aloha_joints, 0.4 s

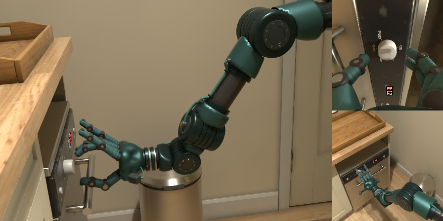R joints 81 91 60 18 -61 15, 94 -903 648, 0 -100 1, 1 1 100, 63, tips 0 -42 144, 35 103 129, 12 39 147, -12 39 147, -35 100 132. Camera 1041 -790 1113, -94 10 -34, 12 99 -6
[1.420, 1.591, 1.049, 0.311, -1.057, 0.265, 0.50, 0.000, -0.042, 0.144, 0.035, 0.103, 0.129, 0.012, 0.039, 0.147, -0.012, 0.039, 0.147, -0.035, 0.100, 0.132]

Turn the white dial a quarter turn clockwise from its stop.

[1.427, 1.589, 1.052, 0.287, -1.056, 0.245, 0.50, 0.000, -0.042, 0.145, 0.035, 0.103, 0.129, 0.012, 0.039, 0.147, -0.012, 0.039, 0.147, -0.035, 0.103, 0.128]
